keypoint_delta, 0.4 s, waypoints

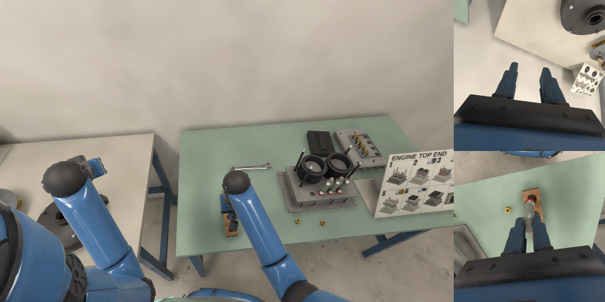R 27 752 299, 0 100 0, -99 0 -10, 17. L -412 557 362, -34 74 58, -86 0 -51, 40. Base. Camera 924, 0 79 62, 100 0 0

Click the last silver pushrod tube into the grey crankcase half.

R638470544483500514517500517 L500500500 B500500500
